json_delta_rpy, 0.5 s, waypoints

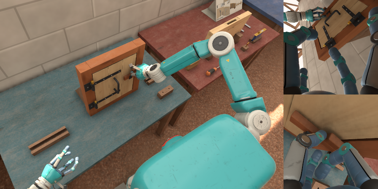R 601 -127 251, 73 4 -68, 8 -100 3, 37, tips 0 -18 126, -17 0 79, 0 32 127, -30 0 124. L 365 350 202, 42 -90 -8, -4 7 -100, 126, tips 0 74 123, 35 0 123, 0 -75 123, -5 0 122. Camera 43 304 1078, 41 -38 -83, -54 -83 11

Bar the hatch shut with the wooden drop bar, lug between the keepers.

{"right": {"position": {"x": -54.8, "y": -2.9, "z": 49.2}, "rotation": {"roll": 0.1, "pitch": 0.1, "yaw": 0.0}, "grip": 0.52, "thumb": {"thumb_x": 0.0, "thumb_y": -20.6, "thumb_z": -3.2}, "index": {"index_x": 36.6, "index_y": 0.0, "index_z": 36.4}, "middle": {"middle_x": 0.0, "middle_y": 12.1, "middle_z": -3.2}, "ring": {"ring_x": -19.6, "ring_y": 0.0, "ring_z": -0.9}}, "left": {"position": {"x": 0.2, "y": 0.0, "z": 0.0}, "thumb": {"thumb_x": 0.0, "thumb_y": 0.7, "thumb_z": 0.1}, "index": {"index_x": 0.3, "index_y": 0.0, "index_z": 0.4}, "middle": {"middle_x": 0.0, "middle_y": 0.6, "middle_z": -0.3}, "ring": {"ring_x": -0.1, "ring_y": 0.0, "ring_z": 0.0}}}
